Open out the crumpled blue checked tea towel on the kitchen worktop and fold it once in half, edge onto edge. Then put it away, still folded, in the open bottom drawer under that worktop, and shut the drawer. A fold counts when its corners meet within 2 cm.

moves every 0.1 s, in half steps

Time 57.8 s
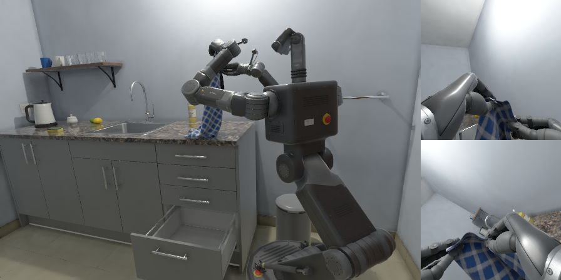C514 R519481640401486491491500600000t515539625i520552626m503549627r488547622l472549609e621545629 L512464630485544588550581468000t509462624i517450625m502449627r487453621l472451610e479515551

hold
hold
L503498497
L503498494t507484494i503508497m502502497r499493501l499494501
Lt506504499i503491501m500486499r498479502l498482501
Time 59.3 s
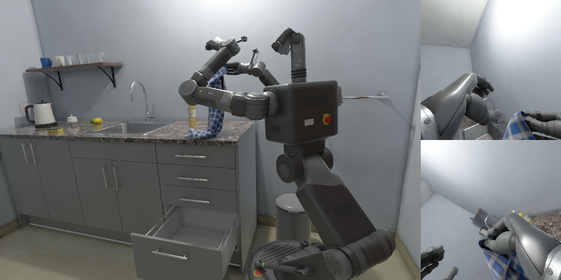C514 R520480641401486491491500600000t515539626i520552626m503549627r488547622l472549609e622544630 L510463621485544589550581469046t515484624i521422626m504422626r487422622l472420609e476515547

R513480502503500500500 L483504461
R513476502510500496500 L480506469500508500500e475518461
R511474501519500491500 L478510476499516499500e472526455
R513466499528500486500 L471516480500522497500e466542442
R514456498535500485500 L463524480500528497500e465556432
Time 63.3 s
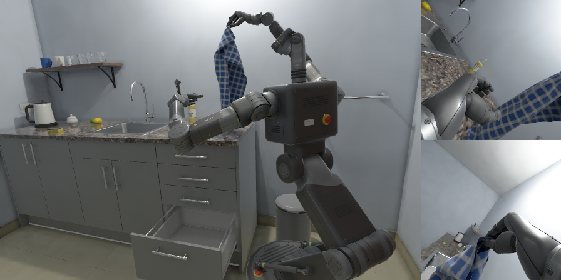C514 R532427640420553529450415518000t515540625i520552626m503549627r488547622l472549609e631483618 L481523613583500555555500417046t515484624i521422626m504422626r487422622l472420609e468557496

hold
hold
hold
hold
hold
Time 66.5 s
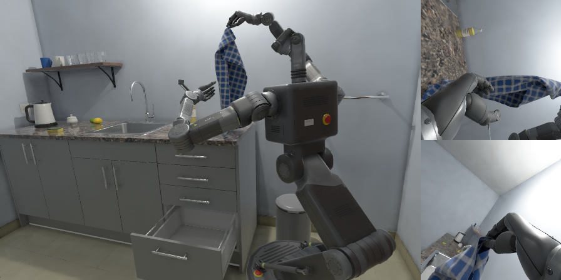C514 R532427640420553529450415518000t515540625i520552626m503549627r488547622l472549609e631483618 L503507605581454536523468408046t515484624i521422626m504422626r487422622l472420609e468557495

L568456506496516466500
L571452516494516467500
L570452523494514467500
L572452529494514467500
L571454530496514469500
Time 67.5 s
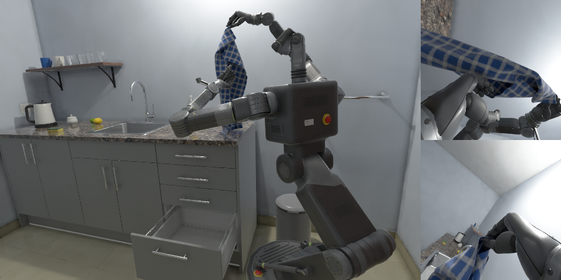C514 R532427640420553529450415518000t515540625i520552626m503549627r488547622l472549609e631483618 L529489618561425526489459409046t515484624i521422626m504422626r487422622l472420609e465547519

L517486539
L515488543
L514488542
L514490539
L511490533
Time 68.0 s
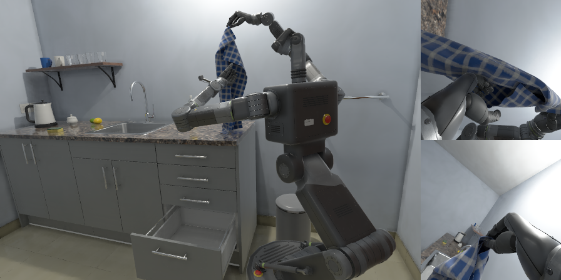C514 R532427640420553529450415518000t515540625i520552626m503549627r488547622l472549609e631483618 L532486628561425527489459409046t515484624i521422626m504422626r487422622l472420609e467543529

L508494520
L504496507499500499500
hold
hold
hold
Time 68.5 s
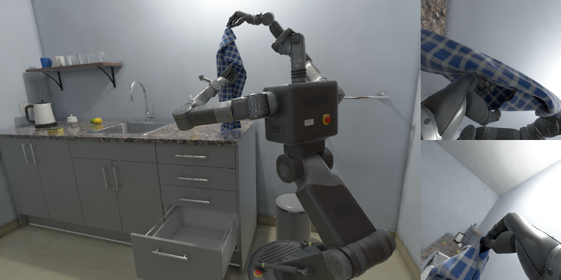C514 R532427640420553529450415518000t515540625i520552626m503549627r488547622l472549609e631483618 L532486630560425527489459410046t515484624i521422626m504422626r487422622l472420609e468542531

hold
hold
hold
hold
hold
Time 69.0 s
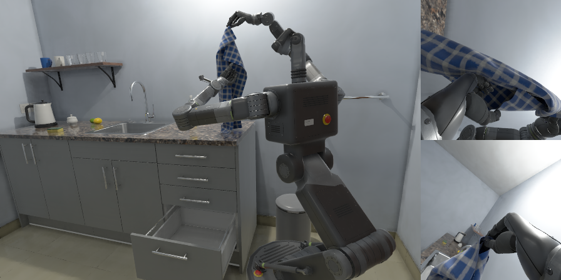C514 R532427640420553529450415518000t515540625i520552626m503549627r488547622l472549609e631483618 L532486630560425527489459410046t515484624i521422626m504422626r487422622l472420609e468542531

hold
hold
hold
hold
hold
hold
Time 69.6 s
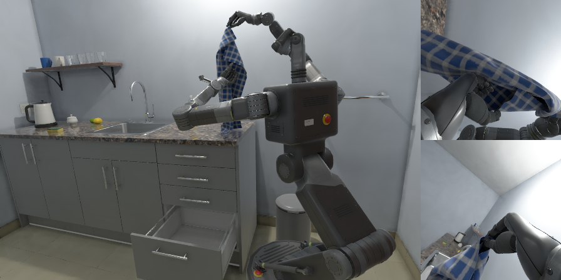C514 R532427640420553529450415518000t515540625i520552626m503549627r488547622l472549609e631483618 L532486630560425527489459410046t515484624i521422626m504422626r487422622l472420609e468542531

hold
hold
hold
hold
hold
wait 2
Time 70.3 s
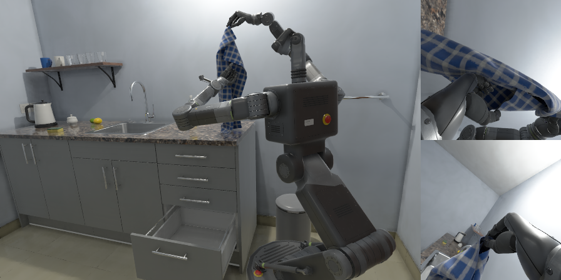C514 R532427640420553529450415518000t515540625i520552626m503549627r488547622l472549609e631483618 L532486630560425527489459410046t515484624i521422626m504422626r487422622l472420609e468542531

L499486499
L494476500
L490468501
L490470504
L490468504
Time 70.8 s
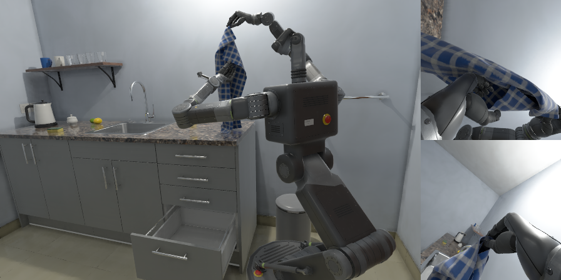C514 R532427640420553529450415518000t515540625i520552626m503549627r488547622l472549609e631483618 L530481631560425527489459410046t515484624i521422626m504422626r487422622l472420609e468539532

L491470502
L493474501
L497476500
L499478501
L499478501
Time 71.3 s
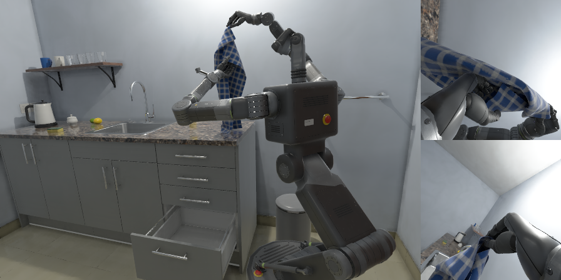C514 R532427640420553529450415518000t515540625i520552626m503549627r488547622l472549609e631483618 L528475632560425527489459410046t515484624i521422626m504422626r487422622l472420609e468536533

L499478501
L500480500
L501486499
hold
hold
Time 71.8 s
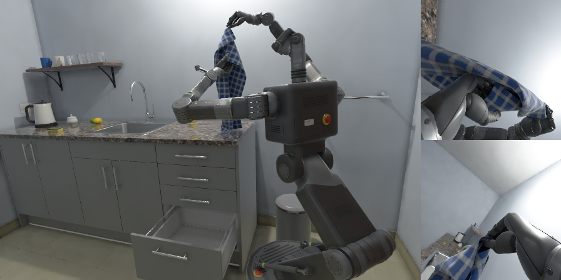C514 R532427640420553529450415518000t515540625i520552626m503549627r488547622l472549609e631483618 L527472632560425527489459410046t515484624i521422626m504422626r487422622l472420609e468534533

hold
hold
hold
hold
hold
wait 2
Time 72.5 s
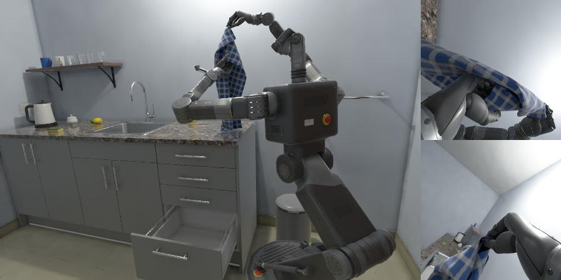C514 R532427640420553529450415518000t515540625i520552626m503549627r488547622l472549609e631483618 L527472632560425527489459410046t515484624i521422626m504422626r487422622l472420609e468534533

hold
hold
hold
hold
hold
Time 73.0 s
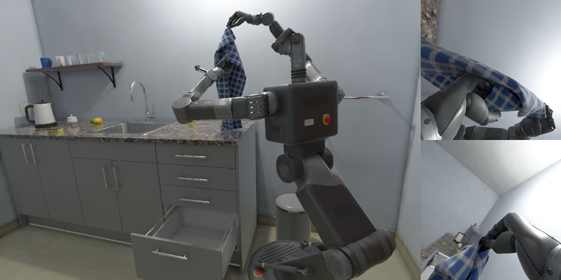C514 R532427640420553529450415518000t515540625i520552626m503549627r488547622l472549609e631483618 L527472632560425527489459410046t515484624i521422626m504422626r487422622l472420609e468534533

hold
L497494500
L490492504
L487492506
L487492506
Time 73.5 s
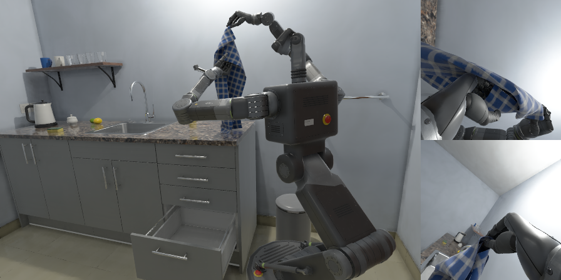C514 R532427640420553529450415518000t515540625i520552626m503549627r488547622l472549609e631483618 L525472633560425527489458410046t515484624i521422626m504422626r487422622l472420609e468535534

L487490504
L489490502
L494494503
hold
hold
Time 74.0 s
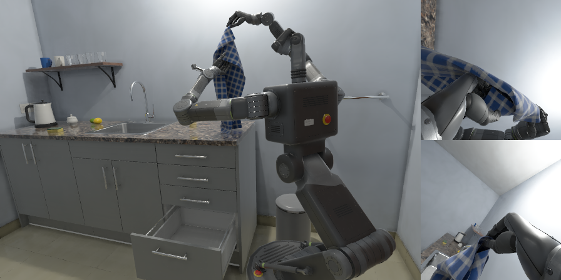C514 R532427640420553529450415518000t515540625i520552626m503549627r488547622l472549609e631483618 L522470634560425527489458410046t515484624i521422626m504422626r487422622l472420609e469536535

hold
hold
hold
hold
L506498497
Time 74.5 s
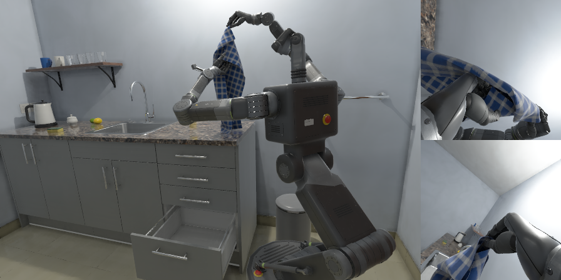C514 R532427640420553529450415518000t515540625i520552626m503549627r488547622l472549609e631483618 L522470634560425527489459410046t515484624i521422626m504422626r487422622l472420609e469536535

hold
hold
hold
hold
hold
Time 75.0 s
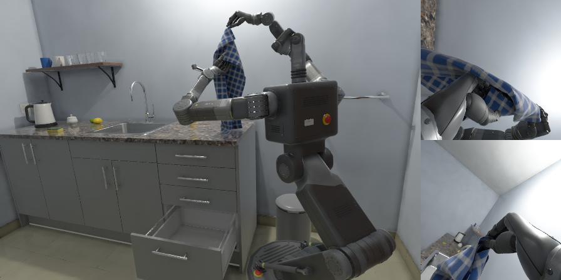C514 R532427640420553529450415518000t515540625i520552626m503549627r488547622l472549609e631483618 L523471634560425527489459410046t515484624i521422626m504422626r487422622l472420609e469536535

hold
hold
hold
hold
hold
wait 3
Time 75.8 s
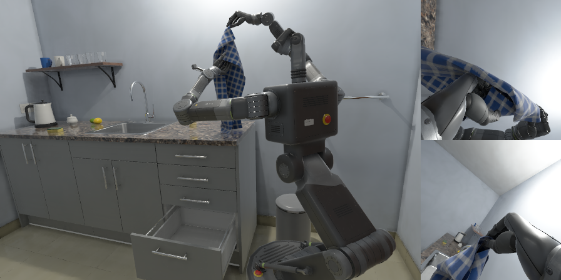C514 R532427640420553529450415518000t515540625i520552626m503549627r488547622l472549609e631483618 L523471634560425527489459410046t515484624i521422626m504422626r487422622l472420609e469536535

hold
hold
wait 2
L501496499t500496500i500505500m500505500r500505500l500504500
L499494501t500495500l500505500
L496494501t500495500i500506500m500506500r500505500l500505500
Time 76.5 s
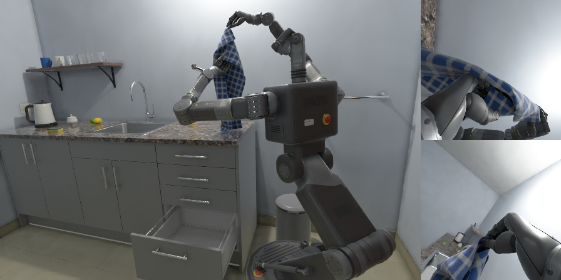C514 R532427640420553529450415518000t515540625i520552626m503549627r488547622l472549609e631483618 L522470634560425527489459410040t515481624i521426626m504426626r487425622l472423609e469536535

L497496500t500496500i500506500m500506500r500505500l500505500
L497496500t500496500i500506500m500506500r500505500l500505500
L499496501t500496500i500506500m500506500r500505500l500505500
L500496500t500496500i500506500m500506500r500505500l501505500
Lt500496500i500506500m500506500r500505500l501505500
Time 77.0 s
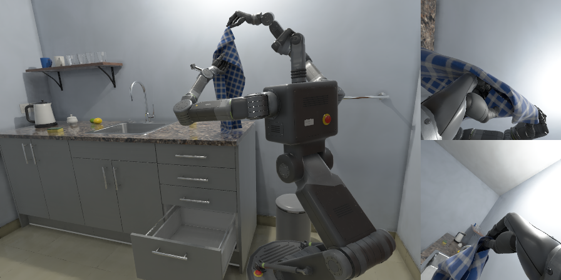C514 R532427640420553529450415518000t515540625i520552626m503549627r488547622l472549609e631483618 L521470635560425527489458410025t515475624i521435626m504435626r487433622l472431609e469537536

Lt500496500i500506500m500506500r500505500l500505500
Lt500495500i500506500m500506500r500505500l500505500
Lt500495500i500506500m500506500r500505500l500505500
Lt500495500i500507500m500506500r500505500l500505500
Lt500495500i500507500m500506500r500505500l500505500
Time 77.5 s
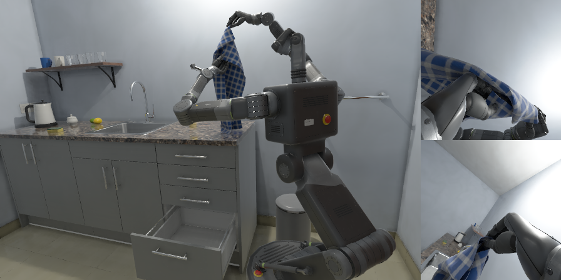C514 R532427640420553529450415518000t515540625i520552626m503549627r488547622l472549609e631483618 L521470635560425527489458410008t515468624i521445626m504444626r487441622l472439609e469536536

Lt500495500i500507499m500506500r500506500l500505500
Lt500495500i500507498m500506499r500506500l500506500
Lt500495500m500506500r500506500l500506500
Lt500494500m500504500r500506500l500506500
Lt500493499r500505500l500505500
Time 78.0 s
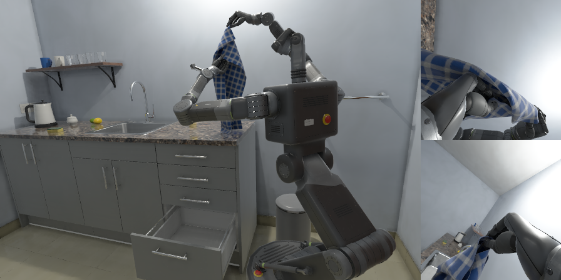C514 R532427640420553529450415518000t515540625i520552626m503549627r488547622l472549609e631483618 L521470635560425527489459410000t515464625i522450625m504453626r487450622l472448610e469536536

Lt500492499
Lt501488496i499505498m501503498
Lt502480493i498510496m501505497
Lt503474489i498514494m501507495
Lm501507496
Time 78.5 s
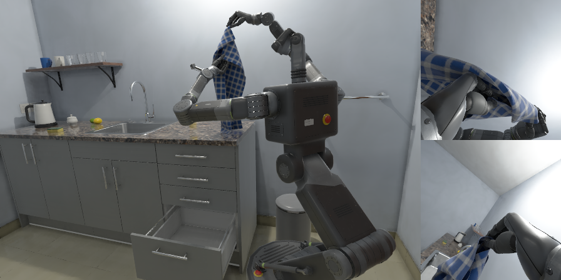C514 R532427640420553529450415518000t515540625i520552626m503549627r488547622l472549609e631483618 L521470635560425527489459410000t515461625i523451625m504453626r487453622l472451609e469536536

hold
Li494510495
hold
hold
Li496512495
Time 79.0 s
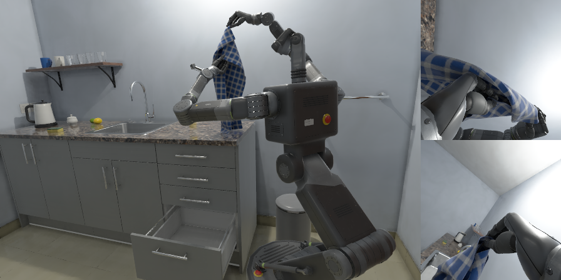C514 R532427640420553529450415518000t515540625i520552626m503549627r488547622l472549609e631483618 L521470635560425527489459410000t515459624i524451625m505452626r487453622l472451609e469536536

hold
hold
hold
Rt502522491i500488495m502493496
Rt502520493i500489496
